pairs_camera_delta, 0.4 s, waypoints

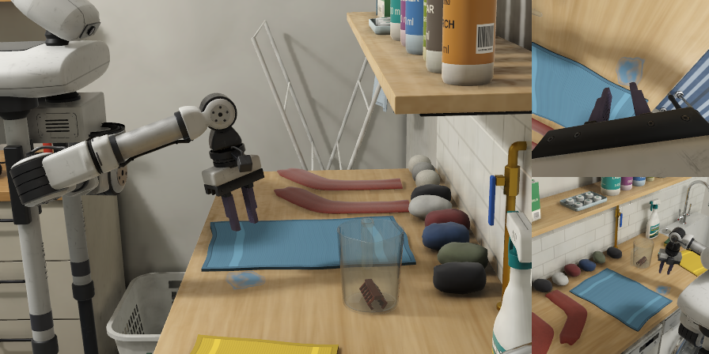R -43 86 1570, 21 94 26, -78 33 -53, 33. Camera 628, -4 -96 -27

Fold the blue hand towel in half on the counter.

position x=-87 y=+57 z=+70 rotation rx=+3.9 ry=-8.2 rz=+2.6
